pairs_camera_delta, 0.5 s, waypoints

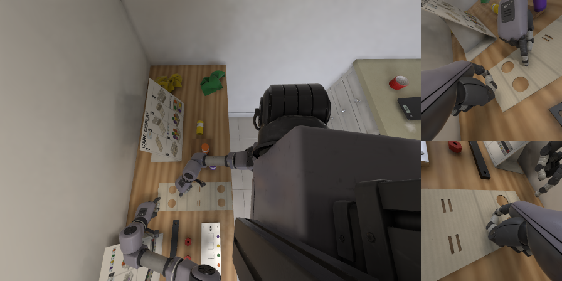R -130 266 929, 13 22 97, -73 68 -5, 0, tips 33 78 94, 27 117 118, 5 40 64, -11 38 59, -27 36 55. L -285 365 818, 0 47 88, 1 88 -47, 0, tips 33 -78 95, 26 -110 121, 5 -40 64, -11 -38 59, -27 -36 55. Base. Camera 1854, 0 -34 -94

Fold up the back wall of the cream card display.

R: position x=+62 y=+13 z=-3 rotation rx=+1.1 ry=+1.1 rz=-1.0 thumb thumb_x=+0 thumb_y=+0 thumb_z=+0 index index_x=-1 index_y=-8 index_z=+1 middle middle_x=+0 middle_y=-1 middle_z=+1 ring ring_x=+0 ring_y=+0 ring_z=+0 little little_x=+0 little_y=+0 little_z=+1 | L: position x=-10 y=+13 z=+43 rotation rx=+0.0 ry=-0.2 rz=+0.1 thumb thumb_x=+1 thumb_y=+0 thumb_z=+0 index index_x=+0 index_y=+0 index_z=+0 middle middle_x=+0 middle_y=+0 middle_z=+0 ring ring_x=+0 ring_y=+0 ring_z=+0 little little_x=+0 little_y=+0 little_z=+0 | base forward=+0 left=+0 turn_left=+0.0
